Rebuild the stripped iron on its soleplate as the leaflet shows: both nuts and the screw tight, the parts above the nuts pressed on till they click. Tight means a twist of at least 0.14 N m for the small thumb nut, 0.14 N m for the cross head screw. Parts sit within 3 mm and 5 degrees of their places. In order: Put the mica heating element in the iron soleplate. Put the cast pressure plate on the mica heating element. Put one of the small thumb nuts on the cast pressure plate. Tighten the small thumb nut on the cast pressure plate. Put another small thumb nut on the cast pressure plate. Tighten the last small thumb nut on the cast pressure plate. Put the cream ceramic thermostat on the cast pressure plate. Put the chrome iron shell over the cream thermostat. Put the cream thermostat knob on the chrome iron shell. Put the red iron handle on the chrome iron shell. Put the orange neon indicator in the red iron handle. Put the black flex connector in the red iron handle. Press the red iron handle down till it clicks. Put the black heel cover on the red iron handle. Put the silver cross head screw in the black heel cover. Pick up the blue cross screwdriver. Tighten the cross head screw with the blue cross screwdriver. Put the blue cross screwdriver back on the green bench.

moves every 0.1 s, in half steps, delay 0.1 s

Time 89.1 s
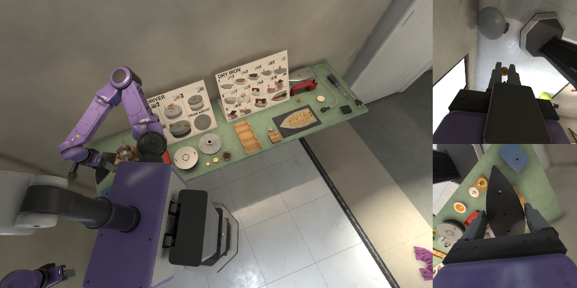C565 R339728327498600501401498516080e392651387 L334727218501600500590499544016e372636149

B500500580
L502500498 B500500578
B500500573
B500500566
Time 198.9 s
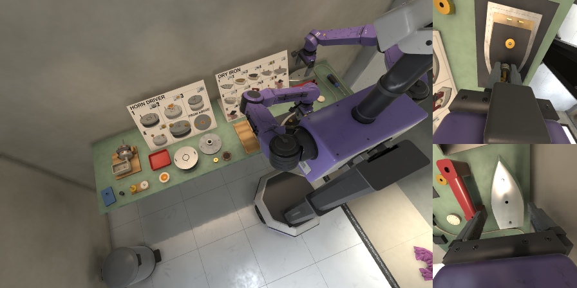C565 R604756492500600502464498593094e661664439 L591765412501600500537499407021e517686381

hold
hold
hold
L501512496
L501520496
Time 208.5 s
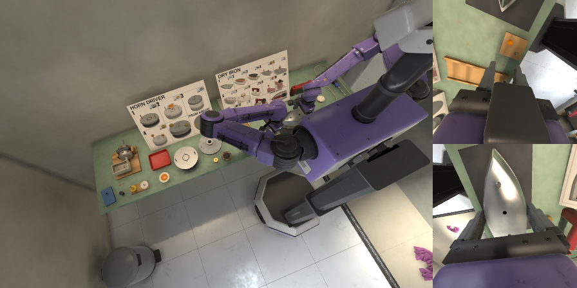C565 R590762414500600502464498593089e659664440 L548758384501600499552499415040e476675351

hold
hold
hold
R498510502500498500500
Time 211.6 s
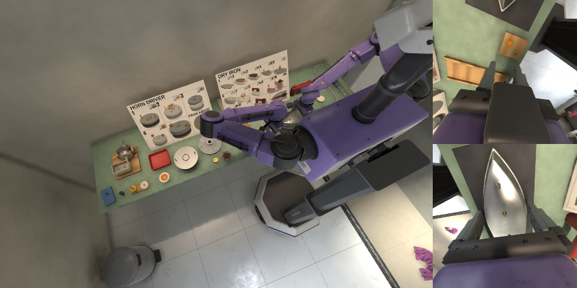C565 R590767414500600502463498593094e657668440 L548758384501600499552499415040e476675351

R516458513e535480495
R547460540
R575482562
R597500582
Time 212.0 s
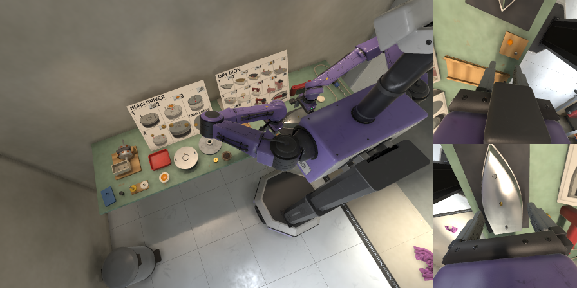C565 R592762416500600502463498593094e663665439 L548758384501600499552499415040e476675351

R602508588 L502500500
R604508589500502498500
R602508587
R598508584
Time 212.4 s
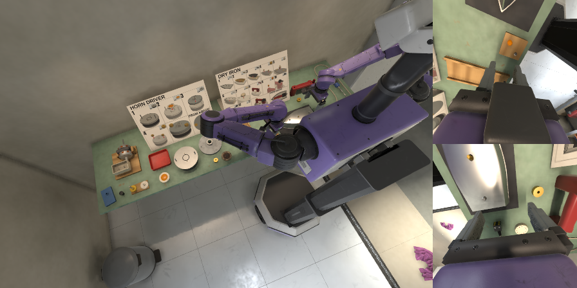C565 R612763433499600502463498593094e682661433 L548758384501600499552499415040e476675351

R593510579
R578514569
R563518552
R538522530
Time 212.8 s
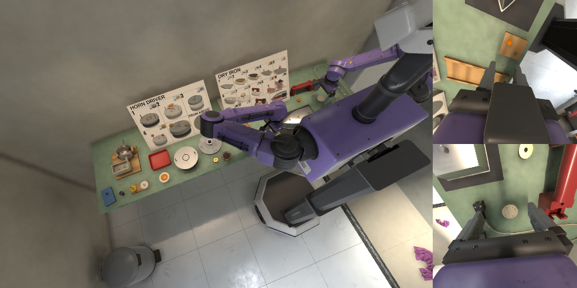C565 R628765447500600502464498593094e694661425 L548758384501600499552499415040e476675351

R518522515
R504514503
hold
R498500500500500500500
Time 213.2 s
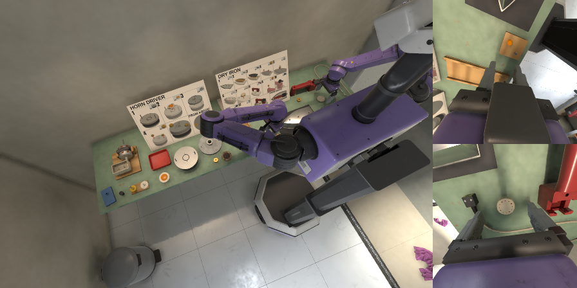C565 R631768450500600502464498593094e695662424 L548758384501600499552499415040e476675351

R500500500
hold
hold
R500500500500500500470
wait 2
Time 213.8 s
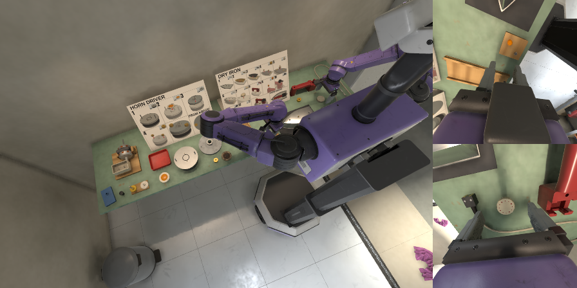C565 R631768450500600502464498593083e695662424 L548758384501600499552499415040e476675351

hold
R500510500
R500526502e493514509
R502538502
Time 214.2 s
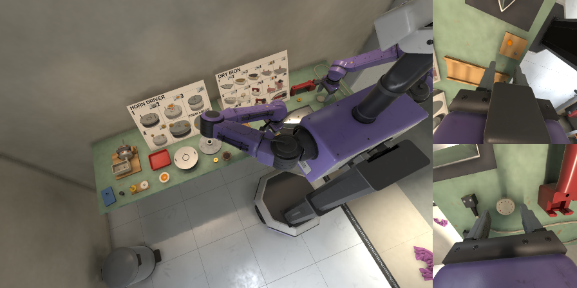C565 R631769450500600502464498593064e695662424 L548758384500600499552499415040e476675351

R501542504
R502536502
R500528502
R500518500
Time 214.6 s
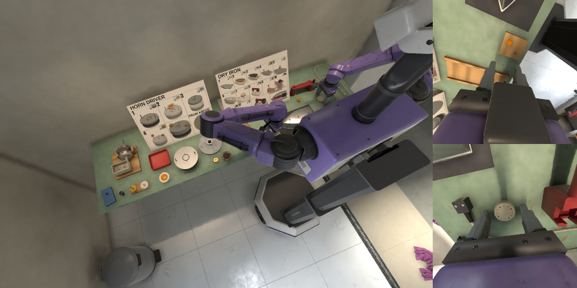C565 R631776451500600502464499593064e692665426 L548758384501600499552499415040e476675351

hold
hold
hold
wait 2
R500500500500500500460
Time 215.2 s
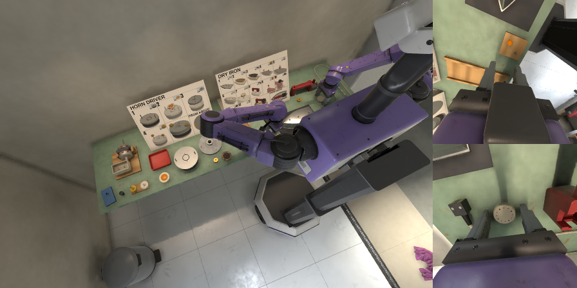C565 R631778451500600502464498593064e691666427 L548758384501600499552499415040e476675351

R500500500500500500460
R500500500500500500460
R500500498500500500490
R500500498500500500490
R500500500500500500490
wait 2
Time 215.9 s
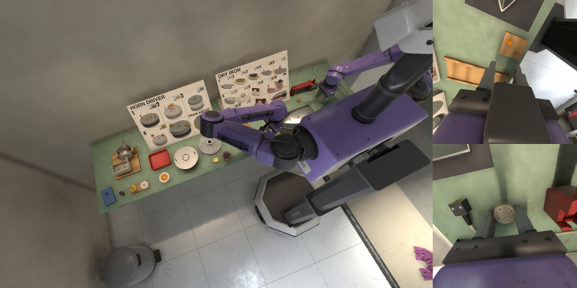C565 R631778451500600502464498593044e691666427 L548758384501600499552499415040e476675351

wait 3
R500484500
R500468498
R498456500
R498458498
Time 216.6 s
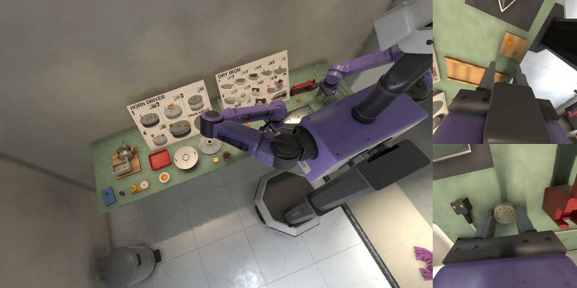C565 R631776451500600502464498593044e692665426 L548758384501600499552499415040e476675351

R500468500
R500478500
hold
R500496500
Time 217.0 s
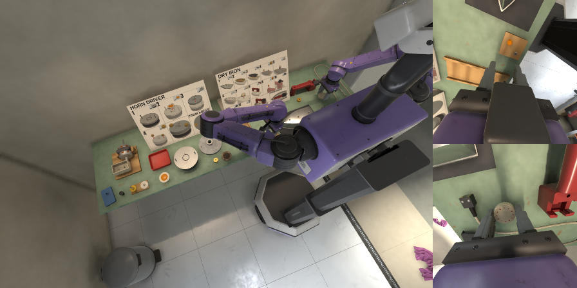C565 R631769451500600502464498593044e695663424 L548758384501600499552499415040e476676351

hold
hold
R480490483500506500500
R459482465500512500500
R430474441500520500500
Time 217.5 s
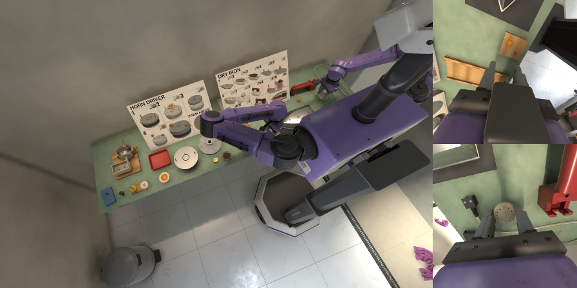C565 R630768449500600502465498594044e695663424 L548758384500600499552499415040e476675351

R414472426500524500500
R404470416500526500500
R400472414498526500500
R400472414498526500500e419506542
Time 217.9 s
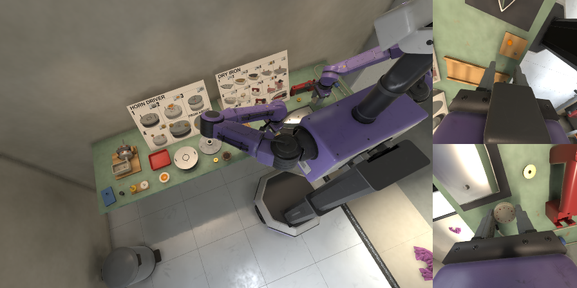C565 R615763436501600502479498598044e687661430 L548758384500600499552499415040e476675351

R400474414498528502500e417512538
R405474419500526502500
R413480424500524502500
R432492439500520500500
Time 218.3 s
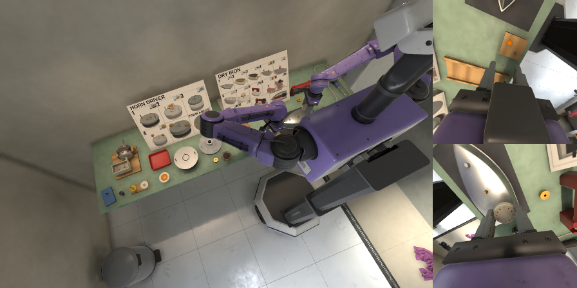C565 R598758421501600501496499600044e672663437 L548758384500600499552499415040e476676351

R452508456500516500500
R475522478500510500500
R489526492
hold
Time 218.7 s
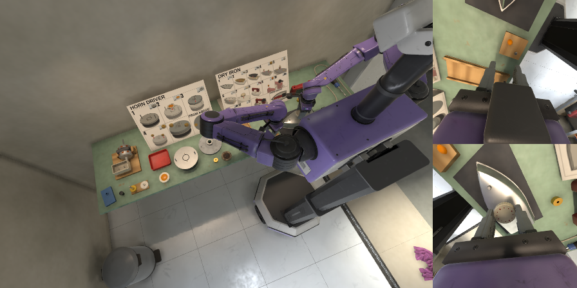C565 R590760414502600501505499600044e660665439 L548758384501600499552499415040e476676351

R502508500
hold
hold
hold
R502512498
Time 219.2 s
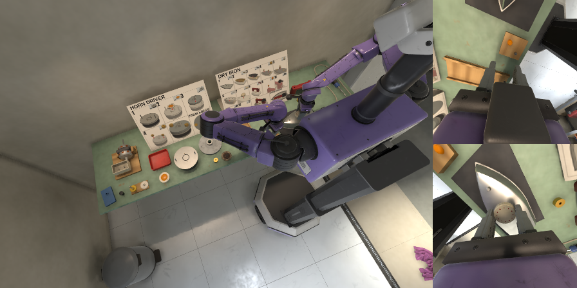C565 R590762414501600501505499600044e659667439 L548758384501600499552499415040e476676351

R502520498
R502520498
hold
hold
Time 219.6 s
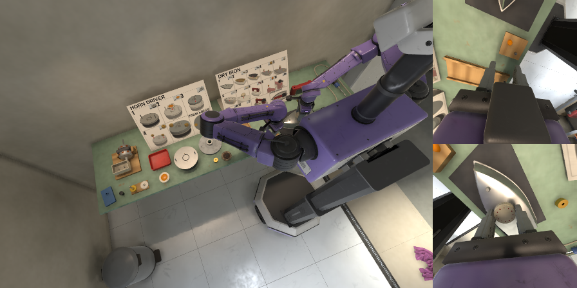C565 R591764414501600501505499600044e659668439 L548758384501600499552499415040e476676351

hold
hold
R500512500
R500520500
R500520500
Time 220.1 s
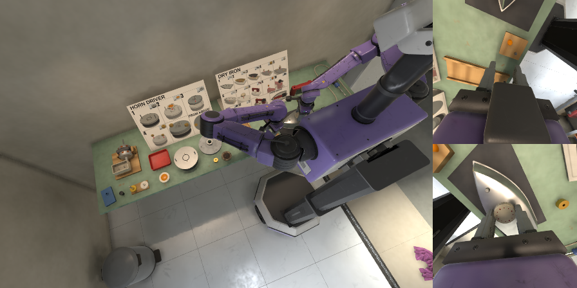C565 R591766414501600501505499600044e659668439 L548758384501600499552499415040e476676351

hold
hold
hold
R500504498
R500498498
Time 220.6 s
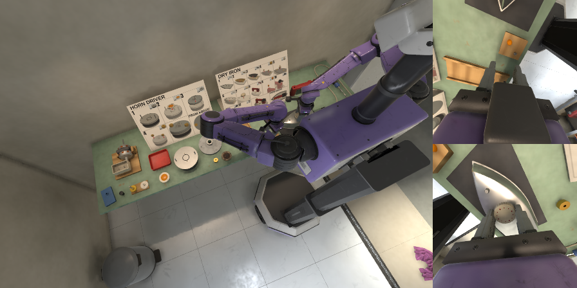C565 R590766414501600502505498600044e658669439 L548758384500600499552499415040e476676351

R501496496
hold
hold
hold
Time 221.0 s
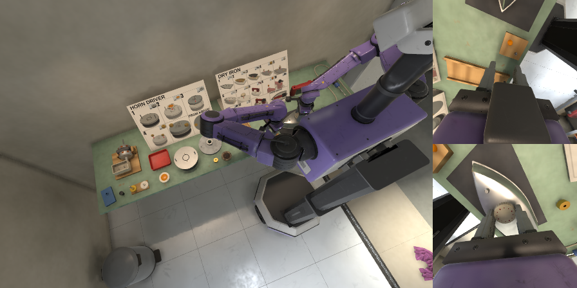C565 R590766414501600502505498600044e658669439 L548758384501600499552499415040e476676351

hold
R501496496500500500520
hold
hold
hold
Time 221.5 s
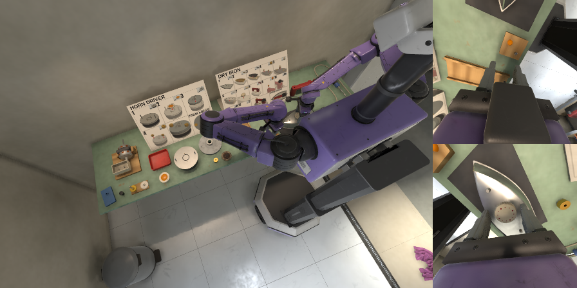C565 R591765413501600502505498600064e658669439 L548758384501600499552499415040e476676351

hold
hold
R502476510500498500500
R506456525500494500500
